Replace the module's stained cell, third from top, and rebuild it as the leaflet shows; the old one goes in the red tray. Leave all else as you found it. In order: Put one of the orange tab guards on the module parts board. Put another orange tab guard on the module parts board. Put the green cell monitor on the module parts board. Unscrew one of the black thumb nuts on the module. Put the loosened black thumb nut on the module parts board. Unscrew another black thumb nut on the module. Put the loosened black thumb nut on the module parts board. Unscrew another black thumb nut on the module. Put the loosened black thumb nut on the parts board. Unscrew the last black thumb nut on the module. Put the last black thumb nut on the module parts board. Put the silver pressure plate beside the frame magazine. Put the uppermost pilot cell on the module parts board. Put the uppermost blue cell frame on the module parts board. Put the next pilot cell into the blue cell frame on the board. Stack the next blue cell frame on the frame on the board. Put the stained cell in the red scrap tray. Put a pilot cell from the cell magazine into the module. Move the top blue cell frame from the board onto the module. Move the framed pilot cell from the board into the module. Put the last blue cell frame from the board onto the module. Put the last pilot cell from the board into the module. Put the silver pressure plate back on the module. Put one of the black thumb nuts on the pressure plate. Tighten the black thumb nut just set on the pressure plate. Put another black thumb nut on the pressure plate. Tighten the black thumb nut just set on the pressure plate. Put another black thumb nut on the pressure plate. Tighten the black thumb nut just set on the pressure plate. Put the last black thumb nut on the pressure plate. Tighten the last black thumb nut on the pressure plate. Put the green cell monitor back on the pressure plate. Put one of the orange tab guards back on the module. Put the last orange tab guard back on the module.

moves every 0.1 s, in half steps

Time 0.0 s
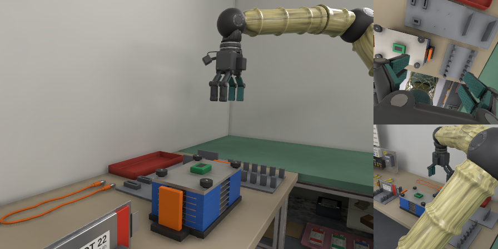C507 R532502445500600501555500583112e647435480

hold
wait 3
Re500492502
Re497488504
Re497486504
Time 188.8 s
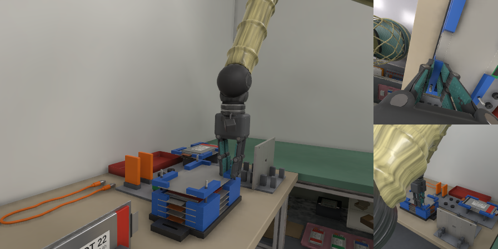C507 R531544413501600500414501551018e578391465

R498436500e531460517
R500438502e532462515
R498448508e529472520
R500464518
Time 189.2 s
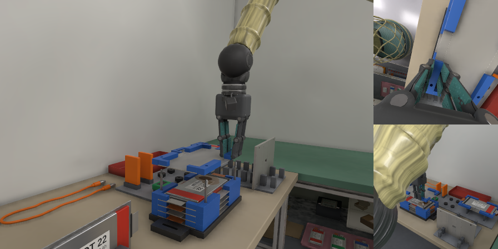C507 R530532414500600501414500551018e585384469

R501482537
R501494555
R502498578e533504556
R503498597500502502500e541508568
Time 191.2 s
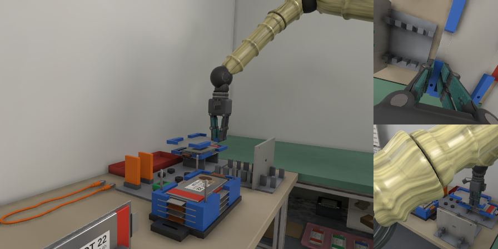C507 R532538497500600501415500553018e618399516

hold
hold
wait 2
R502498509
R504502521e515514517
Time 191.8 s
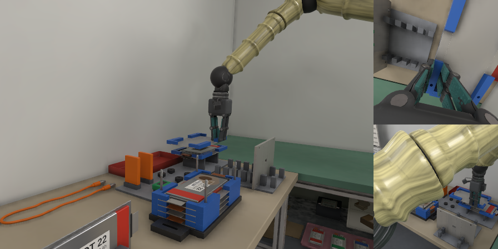C507 R532538498500600501415499553018e619399516

R508508538498502502500
R514514554
R515520556
R513524548
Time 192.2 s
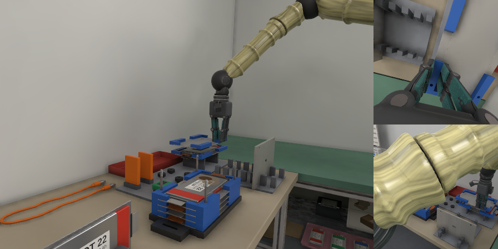C507 R534542509500600499416500553018e623404521

R507526526
R502524509
R500518500
R500512498
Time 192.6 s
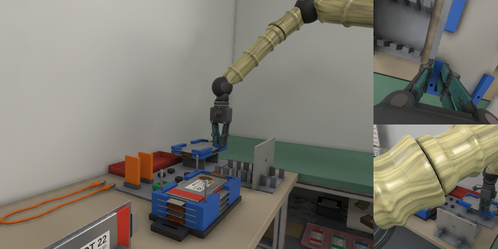C507 R535548512500600500416500554018e622408522

R500506498
hold
hold
R500500500
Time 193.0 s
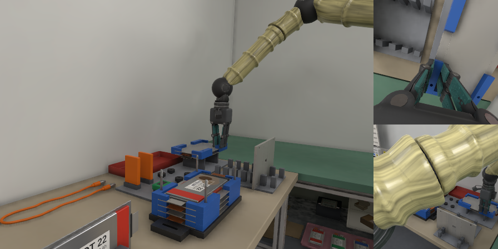C507 R535548512500600500415500553018e622408522

R500500498500500500522
hold
hold
hold
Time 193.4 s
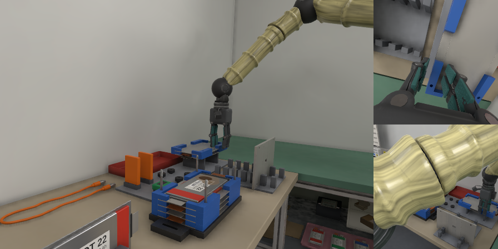C507 R535548512500600500416500554040e622408522

R500496500
R500490500
R500480498e513496505
R499466494
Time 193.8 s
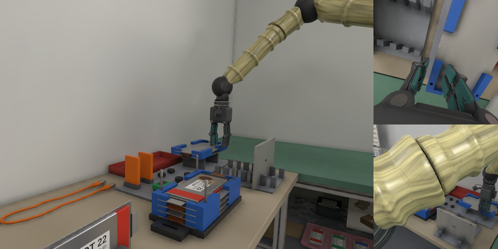C507 R535546512500600500416500554041e623407522

R498456489
R495464476
R492482462500500498540
R484490440500500498540
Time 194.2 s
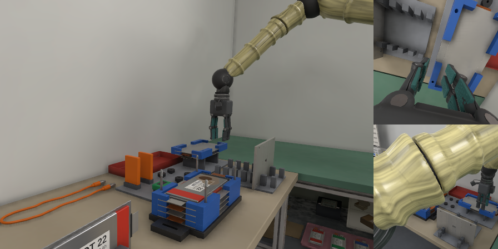C507 R534540509500600500416500554041e623402520

R480490420498500500540e465484472
R477486403500498500534e460482467
R477486395500498500500
R473486394
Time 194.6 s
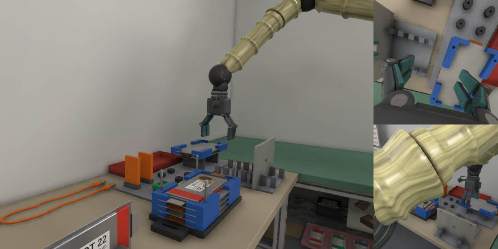C507 R529537488500600500415500553098e614398512

R473486394
R475486395e453482450
R475486395e455488450
R475488395e452488445
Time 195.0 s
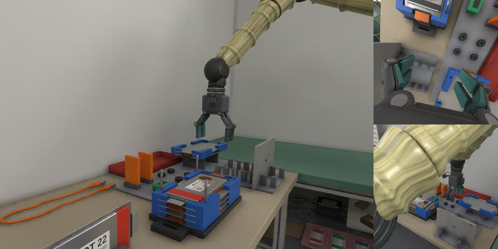C507 R524534465500600500415500553098e603393500

R473488394e451488441
R473492394498498500500e453490441
R475496393e451496439
R475500395500498502500e452500437
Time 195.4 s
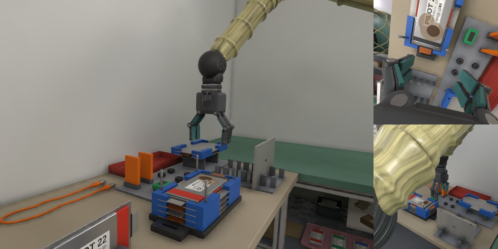C507 R518533441501600500415501552098e591391486

R474506397
R476514399
R477520403
R480526420e458524446
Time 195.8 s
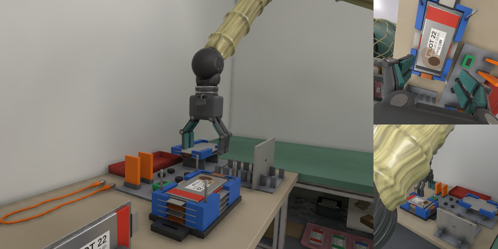C507 R513535422500600500414500552098e580393470

R484530438
R492536460
R494536478
R498528489
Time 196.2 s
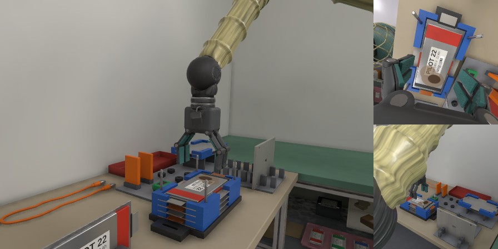C507 R510543409500600500414500552098e574398463

R501520496
hold
hold
hold
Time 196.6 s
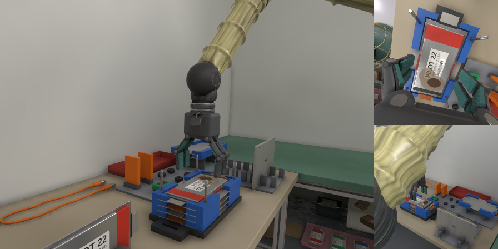C507 R510546409500600500414500552098e573400462

hold
R498500500
hold
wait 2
R502506498500498500500
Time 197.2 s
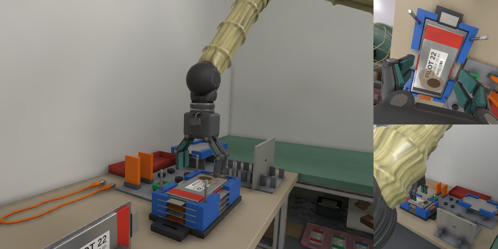C507 R510546408500600500414500552098e573400462

R502514498
R502526498
R500532498
R502532500e490524500
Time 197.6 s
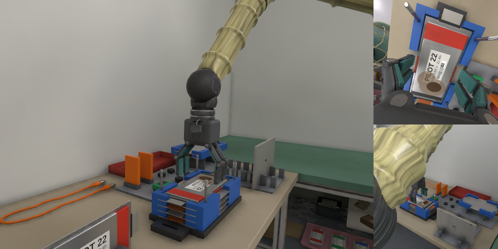C507 R510551408500600500414500551098e571403460

R502526500500498500500
R502518500
R500512500
hold
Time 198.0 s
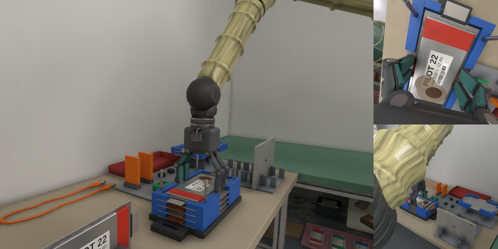C507 R510555408500600500413500550098e569406460

R500502500
R500500500500500500484
hold
hold
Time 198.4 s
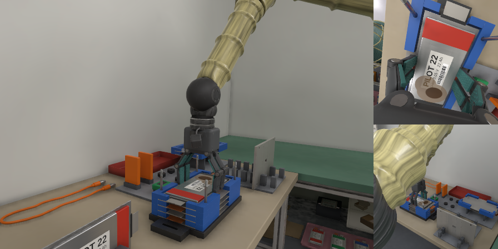C507 R510555408500600500413500550090e569406460

hold
hold
hold
R500492498
R500476500
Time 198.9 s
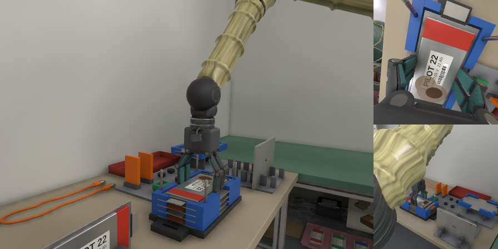C507 R510555408500600500413500550090e569406460

R498448502
R499426504
R496418507e528456522
R491428514e527466526
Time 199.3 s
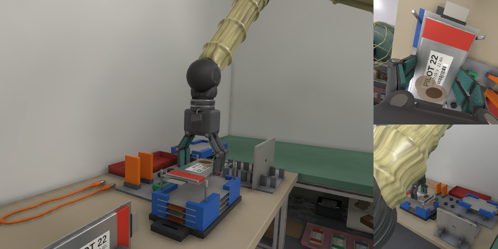C507 R510541409500600500413500550090e574397463

R481446531e524482531
R474464548500502500500e519498535
R463480570e516512542
R456492587e513526548
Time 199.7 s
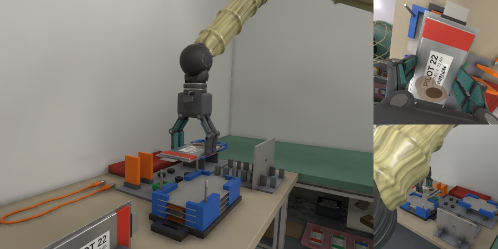C507 R504533420500600500414500551090e579396471

R450498594e511532547
R448498595e508534542
R448498595e507534538
R447498597e505536534
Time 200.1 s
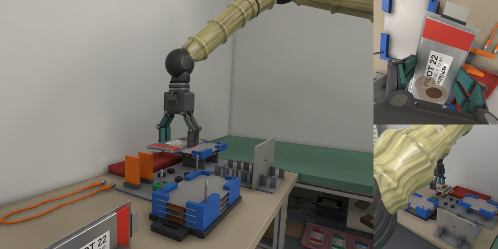C507 R493533441501600499414501551090e581404481

R450504596e501540527
R450506596502502500500e499544524
R448506594
R448506595
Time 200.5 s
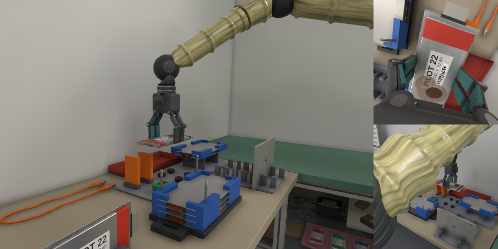C507 R481534463501600499414501551090e581414487

R448506594
R448504594
R451506588
R455510581
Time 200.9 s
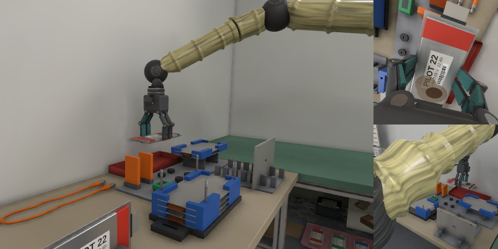C507 R470536483501600499414501552090e578426488

R462522564502502502500
R472536545
R484554527e486560489
R491566514e488562489
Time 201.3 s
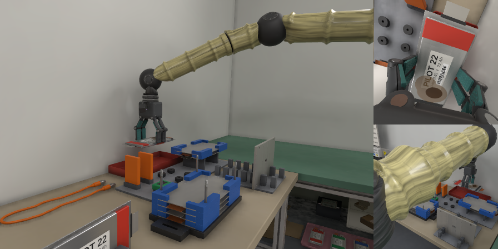C507 R464545495501600499415501552090e574440485

R495564505e492552488
R496552499e492542490
R498534498
R498518498
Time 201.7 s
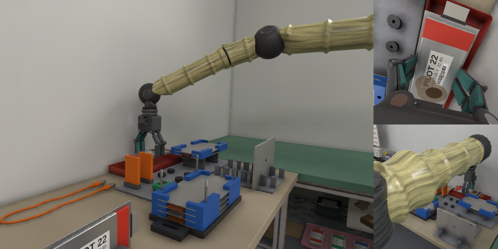C507 R463557496501600499415501552090e572451483

R500506498
hold
R500496498
hold
hold
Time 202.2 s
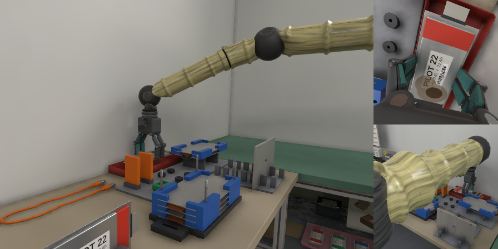C507 R463559496500600500415500552090e572452482

hold
hold
R498498508
R497502516500500502500
R497510516
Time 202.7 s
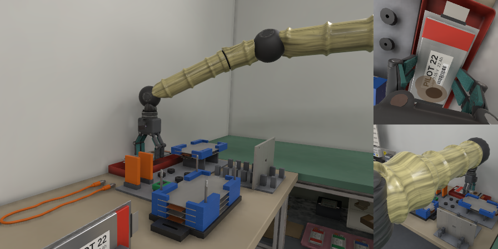C507 R463560499500600499415500552090e572454482

R497516514
R499520506
R500522500
R500520498
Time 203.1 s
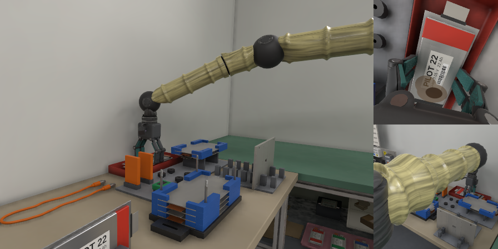C507 R462565500500600499415500552090e571459481

R502518500
R502516500
R500512498
R500504498
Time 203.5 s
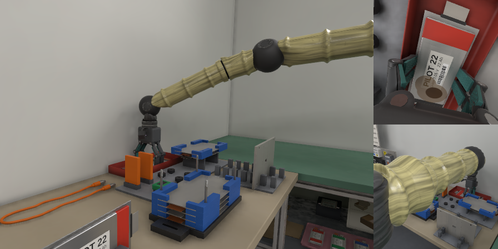C507 R462569500500600499415500552090e571463479

hold
hold
R500502500502500500510
R500502500502500500506
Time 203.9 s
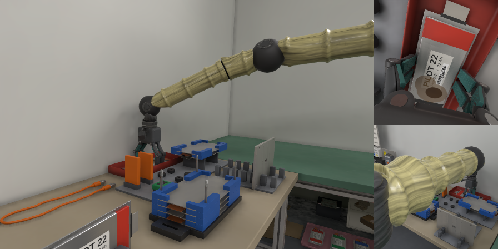C507 R462569500500600500415500552099e571463479

hold
hold
R500492498
R500482498
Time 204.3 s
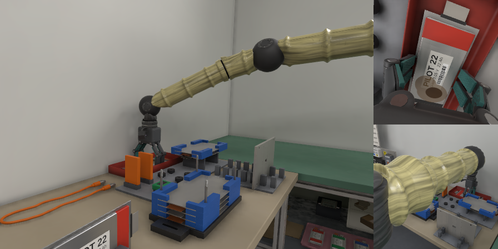C507 R462568500500600500415500552096e571462479

R500464498
R500446498
R501430494498504500500
R501418484498508500500
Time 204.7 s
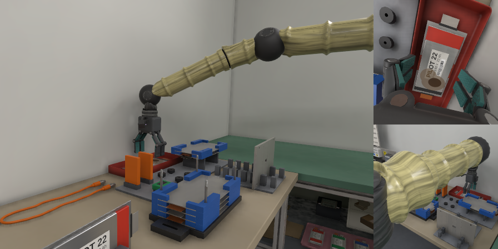C507 R462556499499600500416500554096e572452482

R500418471500514500500e509430514
R500428461500520500500e511436508
R501442443500530500460e504440499
R500452420498542500460
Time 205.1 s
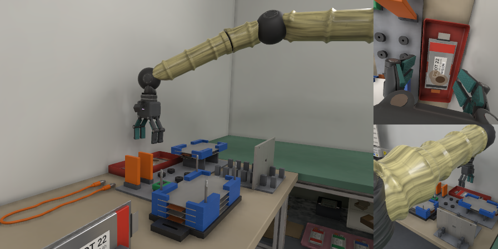C507 R462542491499600500425499566094e574437484

R501466404498550498460
R503476396500554498463
R502482392500556500500
R502486392498558500500e481460451
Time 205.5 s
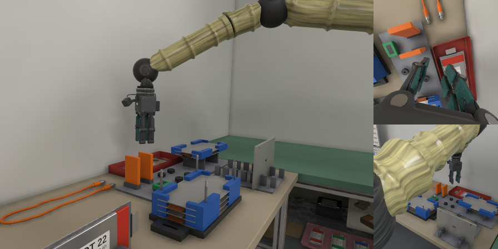C507 R463536466499600500462499593040e571425476

R502490392498558500500e480468449
R502492392500558500500e478468440
R500492392500558500500e481468435
R502492390498556500500
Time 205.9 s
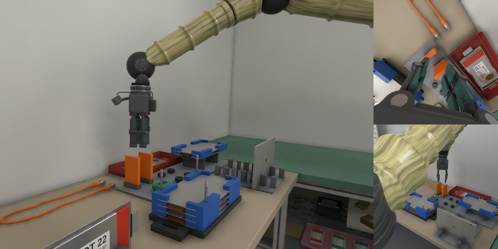C507 R463535445499600500500500600040e567417463

R502494390498558500500
R502496392500558500500
R500494392500558500500e483480421
R500492390500558500500e485484421
